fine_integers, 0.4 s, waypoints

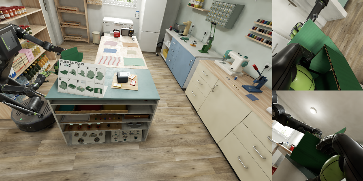R 398 -191 895, 38 83 -41, 18 37 91, 76, tips 15 1 125, 21 92 125, 4 92 126, -12 92 122, -28 94 108. L 477 -75 887, 1 -27 -96, 56 80 -22, 59, tips 14 15 121, 21 -58 125, 4 -60 125, -13 -62 122, -28 -77 109. Base. Camera 1001 -1382 1701, 21 75 -63, 98 -17 12
39807,-19058,89504,5312,24023,15581,7558,1470,132,12458,2096,9181,12504,428,9197,12555,-1238,9209,12180,-2774,9387,10752,47656,-7473,88668,8839,29005,-3938,5949,1434,1531,12075,2065,-5846,12538,376,-5990,12514,-1254,-6197,12215,-2780,-7653,10939,0,0,0

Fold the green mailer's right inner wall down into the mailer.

41203,-17361,91810,5420,23968,15560,7613,1478,142,12461,2093,9200,12503,327,9297,12455,-1236,9227,12180,-2778,9406,10757,47889,-7195,89064,8687,29255,-6036,5662,1638,1190,12234,2076,-5853,12563,375,-5971,12508,-1255,-6107,12120,-2808,-7691,10953,0,-1,0
